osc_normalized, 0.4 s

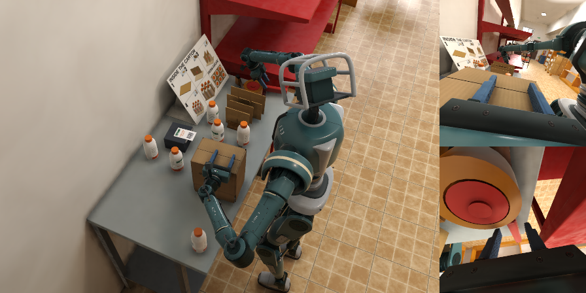R 369 -575 925, -54 -8 -84, 13 -99 0, 49. L 333 112 1107, 5 -100 -1, -100 -5 0, 66. Base. Camera -60 1055 2432, 25 -57 -78, -92 -39 -1

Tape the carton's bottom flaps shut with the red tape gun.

[-0.029, -0.005, -0.052, 0.004, -0.003, 0.007, 0.08, 0.000, 0.000, 0.000, 0.000, 0.000, 0.000, -0.20, 0.000, 0.000, 0.000]
